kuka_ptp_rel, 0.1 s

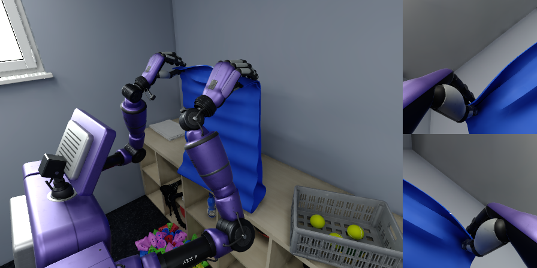R joints 95 13 -27 108 -7 -71 32, 886 -202 1538, 99 -1 -14, 14 -1 99, 5, tips 27 61 219, 38 93 220, 7 91 220, -22 88 213, -48 92 191. L joints 91 14 -16 110 -1 -69 21, 886 288 1537, 99 0 -16, -16 0 -99, 4, tips 26 -62 219, 38 -91 221, 7 -93 221, -22 -88 213, -48 -91 192. Torso joints 229. Camera 105 -878 1757, 55 71 -43, 77 -63 -4

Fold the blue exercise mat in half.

R: PTP_REL {A1 -0.98, A2 -0.02, A3 -0.12, A4 -0.97, A5 -0.59, A6 1.52, A7 0.34}
R: GRIP(0.0)
L: PTP_REL {A1 -0.99, A2 -0.06, A3 -0.07, A4 -0.96, A5 -0.35, A6 1.68, A7 0.18}
L: GRIP(0.0)
